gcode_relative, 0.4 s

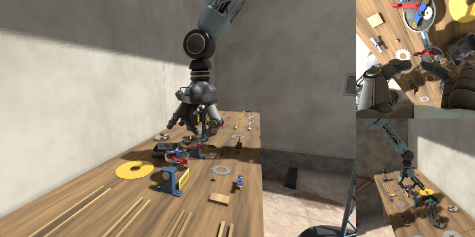R 692 -176 127, -1 -1 -100, 46 -89 0, 18, tips 0 -21 158, 30 125 157, 0 20 160, -30 124 157. Camera 897 352 303, -23 -95 -21, -97 24 -3

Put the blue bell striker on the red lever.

G91 G1 X-13.7 Y31.6 Z0.4 A0.5 B0.0 C46.0 S17.6
